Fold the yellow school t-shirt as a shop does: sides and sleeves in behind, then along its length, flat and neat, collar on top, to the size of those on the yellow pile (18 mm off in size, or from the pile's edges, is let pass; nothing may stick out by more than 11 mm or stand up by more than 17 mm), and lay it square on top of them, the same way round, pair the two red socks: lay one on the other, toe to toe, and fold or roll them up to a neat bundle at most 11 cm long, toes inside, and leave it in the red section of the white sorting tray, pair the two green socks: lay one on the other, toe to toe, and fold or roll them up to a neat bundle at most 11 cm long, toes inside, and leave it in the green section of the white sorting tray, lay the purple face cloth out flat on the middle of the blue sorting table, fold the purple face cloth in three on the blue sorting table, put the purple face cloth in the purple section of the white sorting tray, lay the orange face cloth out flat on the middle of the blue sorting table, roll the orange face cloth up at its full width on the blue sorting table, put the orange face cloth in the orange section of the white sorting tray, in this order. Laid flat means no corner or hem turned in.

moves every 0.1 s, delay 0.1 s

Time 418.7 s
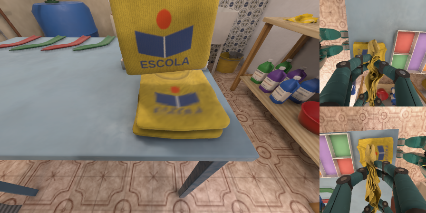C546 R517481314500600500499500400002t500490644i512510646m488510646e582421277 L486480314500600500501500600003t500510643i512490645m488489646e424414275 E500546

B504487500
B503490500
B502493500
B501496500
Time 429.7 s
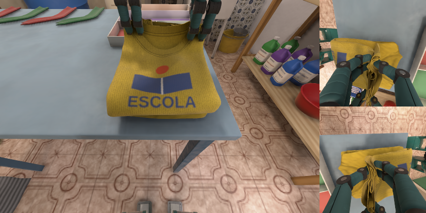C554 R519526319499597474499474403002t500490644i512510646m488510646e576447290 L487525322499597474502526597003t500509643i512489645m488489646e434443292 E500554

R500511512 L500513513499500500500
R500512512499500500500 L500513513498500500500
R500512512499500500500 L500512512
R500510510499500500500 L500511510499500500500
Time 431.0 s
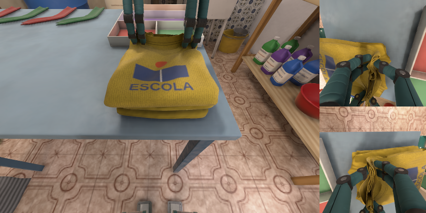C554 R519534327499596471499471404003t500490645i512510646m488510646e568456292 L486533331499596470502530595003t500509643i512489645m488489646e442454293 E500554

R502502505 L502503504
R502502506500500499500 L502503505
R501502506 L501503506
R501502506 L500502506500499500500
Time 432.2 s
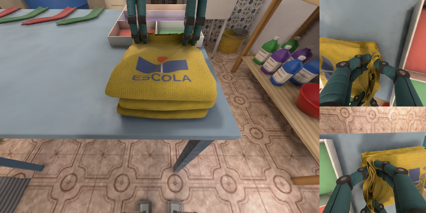C554 R520535333500595470498470405004t500490645i512510646m488512646e562459293 L487536336500596470501530596004t500510644i512489645m488489646e450460293 E500554

hold
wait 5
R499500502503500500500t500506497i500495498m500494498 L500499502503500500500t500496499i500504499
R499499503506499500500t500501499i500499499m500498499 L500496503505500500500t500501500i500499500m500500499
R500498503508499500500t500492500i500508500m500506500 L500495503508500500500t500509502i500493501m500493501
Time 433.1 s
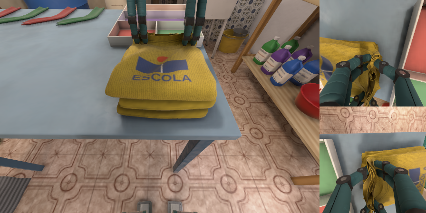C554 R520535333500596472498472404004t500489645i512510646m488512646e564458293 L487535337499596473501527596004t500510644i512489646m488489646e447458293 E500554

R500497503510500500500t500494500i500505500m500504500 L499496503510500500500t500508502i500494501m500494501
R499495504511500500500t500486500i500514500m500512500 L500495503511500499500t500516501i500486501m500486501
R499494504511500500500t500494501i500506501m500507501 L501494503510500499500t500505500i500495500m500495500
R500493504509500500500t500489500i500511500m500512500 L500493504509500500500t500510500i500490500m500490500
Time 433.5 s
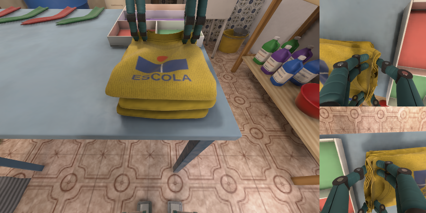C554 R520534335500599485499485401019t500481645i512517646m488517646e568454292 L487534338500599485501515599021t500519646i512481647m488482647e441452293 E500554

R500492503507500500500t500494500i500507500m500507500 L500492504507500500500i500494500m500494500
R500491503 L500490503504500500500
R500489502501500500500 L499489502i500498500
R501486502 L499486501
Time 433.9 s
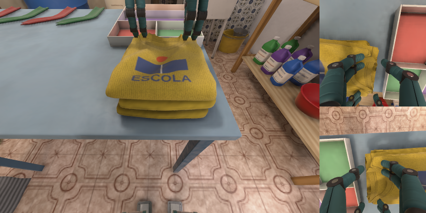C554 R519530337500600495499495400039t500471645i512528646m488528646e572448291 L487529340500600495501505600039t500529646i512472647m488472647e438445292 E500554

R500484501 L499484500
R500489500 L500489500
hold
hold
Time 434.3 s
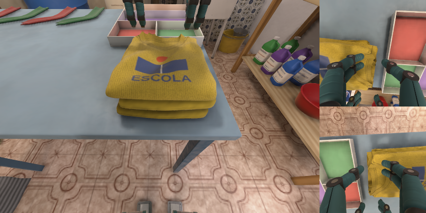C554 R520525337500600495499495400040t500471645i512528646m488528646e572446291 L487524340500600495501505600040t500529646i512472647m488472647e437443292 E500554

hold
R500500498501500500500t500504500i500496500m500496500 L499501496t500495500i500504500m500505500
R500500494t500512500i500489500m500488500 L499501493501500500500t500488500i500512500m500512500
R501501491502500500500t500512500i500489500 L499502490502500500500t500488500i500512500m500512500
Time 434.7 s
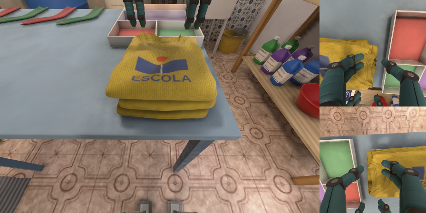C554 R520525336500600496499496400036t500473645i512526646m488526646e573445290 L487525339500600495501505600036t500527646i512474647m488474647e436442292 E500554

R502502490502500500500t500512500i500488500m500488500 L499503488502500500500t500489500i500512500m500512500
R502503490502500500500t500502499i500498499m500498499 L498503488503500500500t500496499i500503499m500503499
R501503490502500500500t500506498i500496499m500496499 L498504488t500497500i500503500m500503500
R500503491502500500500t500501500i500500501m500500501 L498504490502500500500t500497499i500502499m500502499
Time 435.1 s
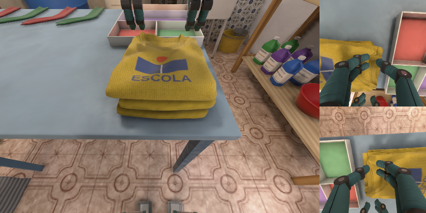C554 R520526332500600499499499400014t500484645i512516646m488515646e577444289 L486526334500600499501501600013t500515645i512485646m488486646e432439291 E500554

R500504493502500500500t500504500i500497500m500497500e504494499 L499505491502500500500t500494498i500505499m500505499
R500505495t500505499i500495499m500495499e502496499 L500505493t500499500i500501500m500501500e499495499
R500506496501501500500t500499500i500499500m500499500 L500507495t500497499i500502499m500502499
R500507496t500502499i500498499m500498499 L501507497t500501500i500499500m500499500
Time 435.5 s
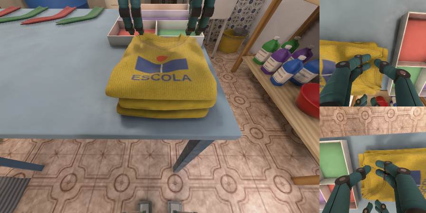C554 R520527330500600501499501400008t500488645i512513646m488513646e578442289 L486528331500600501501499600006t500511644i512488646m488488646e431437291 E500554

R500511496t500498501i500500501m500500501 L500511496500500500500t500502501i500500501m500500501
R499512497t500501500i500499500m500499500 L500511498t500502501
R499510499t500504499i500497499m500497499 L500509499
R500508499t500499501i500500501m500500501 L500507499
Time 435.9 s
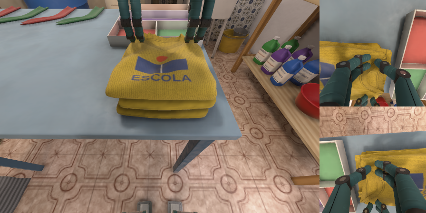C554 R520531328500600502498502400006t500489645i512512646m488512646e578444289 L486532330500600502501498600008t500513645i512488647m488488647e432439291 E500554

R500506500i500501501m500501501 L499505500
R499504500i500501501
hold
Rt500499500
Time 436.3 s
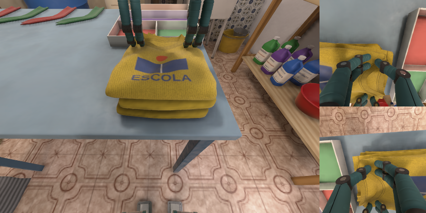C554 R520534328500600502498502400007t500488645i512512647m488511647e577445290 L486534330500600502501498600008t500513645i512488647m488488647e432440291 E500554

hold
hold
Rm500501500
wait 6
Rm500501500
hold
hold
R501500501
R501500502 L501500502
R500500503 L501500504
R499500504 L500500504
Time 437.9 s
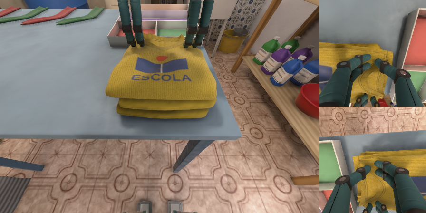C554 R520534329500600502498502400008t500487645i512512647m488512646e577446290 L486533330500600502501498600008t500513645i512488647m488488647e432440291 E500554

R500500505m500499500 L500500504
R501500505 L500500505
R500500504 L501500504
R500500503 L501500503
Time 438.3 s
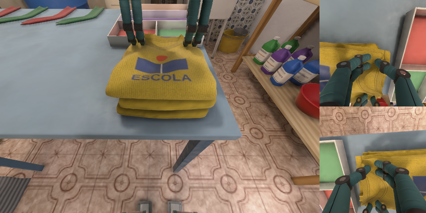C554 R520534330500600502498502400008t500487645i512512647m488512647e576446290 L486533332500600502501498600008t500513645i512488647m488488647e433441291 E500554

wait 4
R500501500
L500501500
hold
R500501501
L500501500
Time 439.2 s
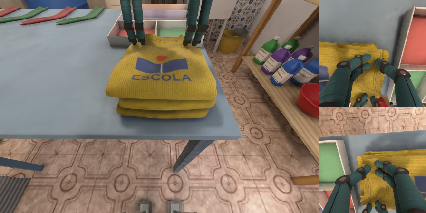C554 R520534331500600502498502400008t500487645i512512647m488512646e576447290 L486534333500600502501498600008t500513645i512488647m488488647e433441291 E500554

hold
hold
R500501500 L500501501
R500501501 L500501502
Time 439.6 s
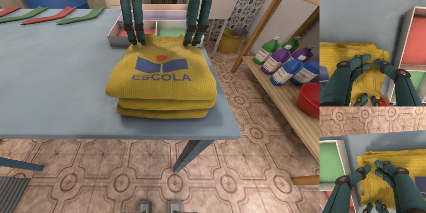C554 R520534331500600502498502400008t500487645i512512647m488512646e576447290 L486534333500600502501498600008t500513645i512488647m488488647e433442291 E500554

R500501502 L500501502
R500501503 L500500502
R500501503 L500500502
R500500503 L500501503m500500499
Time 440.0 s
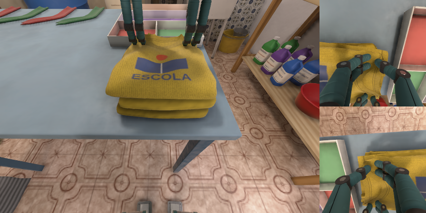C554 R520534332500600502498502400008t500487645i512512647m488512647e576447290 L486534334500600502501498600008t500513645i512488647m488488647e433442292 E500554

R500500503m500501500 L500501503i500500499
L500500503
R500501502 L500500503
R500501503 L500501502
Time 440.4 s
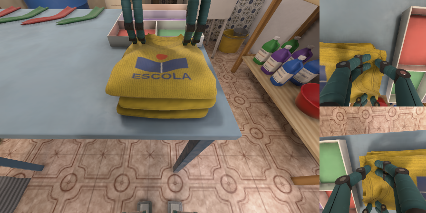C554 R520534333500600502498502400008t500487645i512512647m488513647e575447290 L486534335500600502501498600008t500513645i512488646m488488646e434443292 E500554

R500500503m500499500 L500501502
R500500503i500500499 L500501502
L500501503i500500501m500500501
R500501502 L500501503
